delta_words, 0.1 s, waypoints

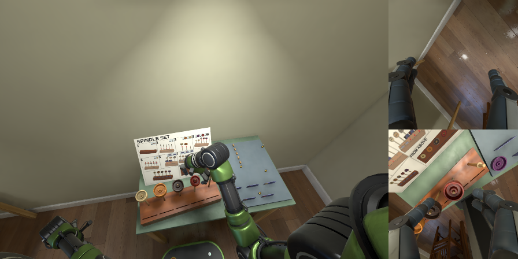R 4 669 303, 0 100 0, 93 0 -37, 68, tips 0 -43 145, 12 42 147, -12 42 147. L -594 976 124, -33 91 25, 67 42 -61, 126, tips 0 75 145, 12 -74 147, -12 -74 147. Base. Head -9 49. Camera 1716, 0 75 66, 100 0 0

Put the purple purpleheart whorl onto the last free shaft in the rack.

R right 0 tipaway 0 open 1t500500500m500500500 L right 0 B500498500
